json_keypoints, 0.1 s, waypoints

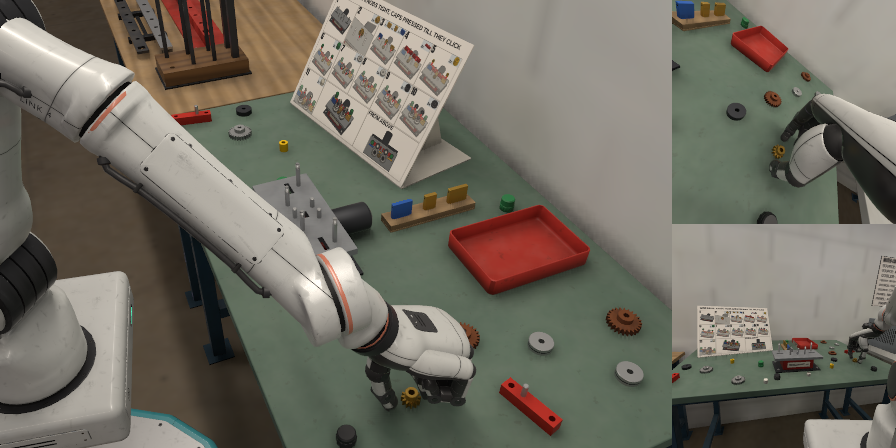R 578 -181 24, 0 0 -100, 98 18 0, 25, tips 21 34 176, 22 99 178, 9 61 105, -14 57 94, -30 55 85. Base. Camera 358 -676 755, 17 75 -64, 98 -22 0
{"arm": {"points": [578.4, -181.2, 144.2, 555.8, -185.2, 24.3, 600.3, -177.0, 24.2], "thumb": [21.4, 33.8, 176.5], "index": [21.5, 99.3, 178.0], "middle": [9.0, 61.3, 105.0], "ring": [-14.2, 56.9, 93.9], "little": [-29.8, 55.5, 84.7]}, "base": [0.0, 0.0, 0.000]}

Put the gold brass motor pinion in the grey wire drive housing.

{"arm": {"points": [578.3, -181.1, 142.2, 555.7, -185.1, 22.3, 600.5, -177.1, 22.2], "thumb": [21.6, 33.8, 176.4], "index": [22.0, 98.8, 177.9], "middle": [8.8, 61.0, 105.3], "ring": [-14.3, 56.9, 93.2], "little": [-29.4, 55.6, 84.2]}, "base": [-0.2, 0.6, 0.000]}
